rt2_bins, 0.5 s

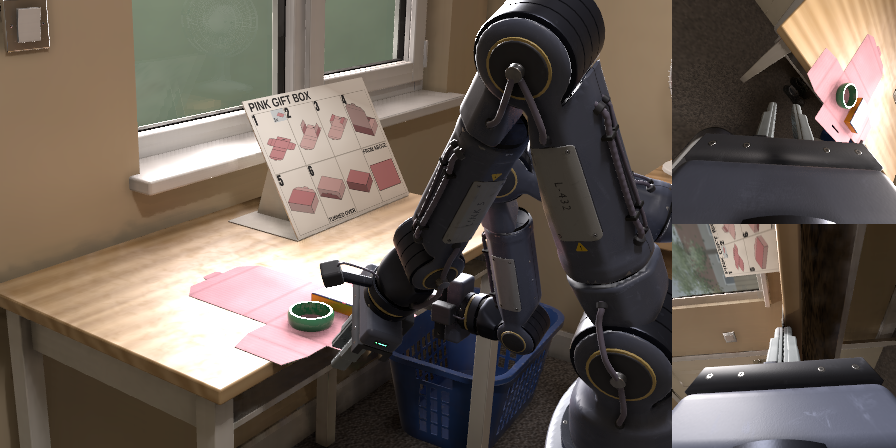R 559 -159 2, 100 1 0, 0 0 -100, 1. L 428 212 77, 59 -9 -80, 52 -72 46, 22. Base. Camera -176 1061 609, 56 -76 -32, -80 -60 3

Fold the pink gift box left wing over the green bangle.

0 128 128 128 128 128 128 255 142 140 151 136 103 140 205 128 128 128
